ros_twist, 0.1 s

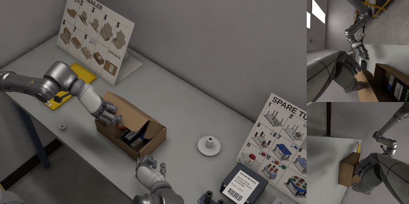R 547 -219 117, 84 29 -47, -30 95 4, 28, tips 15 28 134, 26 72 135, 7 73 135, -11 43 72. L 565 -14 206, 60 -39 -70, 39 91 -17, 31, tips 15 -27 135, 25 -74 135, 6 -73 135, -11 -43 71. Base. Camera 61 -630 1202, 49 42 -76, 65 -76 0

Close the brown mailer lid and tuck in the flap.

right_twist: {linear: {x: 0.022, y: -0.005, z: 0.008}, angular: {x: 0.02, y: 0.14, z: -0.08}}
right_gripper: {position: 0.030}
right_thumb: {thumb_x: -0.004, thumb_y: -0.010, thumb_z: 0.000}
right_index: {index_x: 0.000, index_y: 0.013, index_z: -0.001}
right_middle: {middle_x: 0.000, middle_y: 0.028, middle_z: 0.000}
right_ring: {ring_x: 0.000, ring_y: 0.000, ring_z: 0.000}
left_twist: {linear: {x: 0.000, y: 0.000, z: 0.000}, angular: {x: 0.00, y: 0.00, z: 0.00}}
left_gripper: {position: 0.031}
left_thumb: {thumb_x: 0.000, thumb_y: 0.000, thumb_z: 0.000}
left_index: {index_x: 0.000, index_y: 0.000, index_z: 0.000}
left_middle: {middle_x: 0.000, middle_y: 0.000, middle_z: 0.000}
left_ring: {ring_x: 0.000, ring_y: 0.000, ring_z: 0.000}
cmd_vel: {linear: {x: 0.000, y: 0.000}, angular: {z: 0.00}}
